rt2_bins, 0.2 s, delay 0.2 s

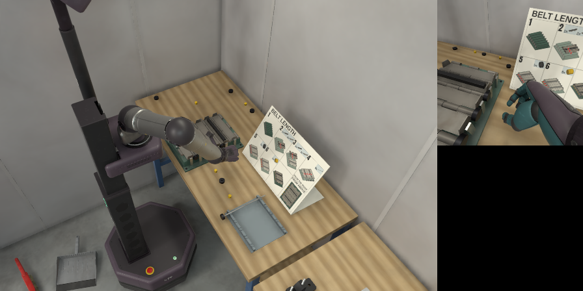R 437 -127 75, 2 47 -88, 100 -5 0, 6, tips 15 32 124, 16 63 125, 6 44 74, -10 40 66, -21 39 59. Base. Camera -173 -1131 1488, 33 57 -75, 87 -49 1

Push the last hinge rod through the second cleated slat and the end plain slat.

0 110 95 128 129 128 93 238 128 128 128 128 128 128 128 128 128 128 128 128 128 128 128 128 128 128
